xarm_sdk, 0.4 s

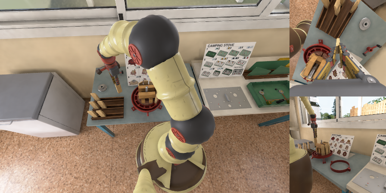R 563 168 1014, 0 1 -100, 97 26 0, 10. Base. Camera 38 169 1706, 44 -18 -88, -38 -93 0
arm.set_servo_cartesian([562.7, 168.0, 1014.4, 179.8, -0.4, 104.9])
arm.set_gripper_position(65)
base.move(0.0, 0.0, 0.0)

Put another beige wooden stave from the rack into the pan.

arm.set_servo_cartesian([539.9, 76.5, 1017.9, 180.2, -0.2, 125.9])
arm.set_gripper_position(1)
base.move(0.0, -0.1, 0.0)
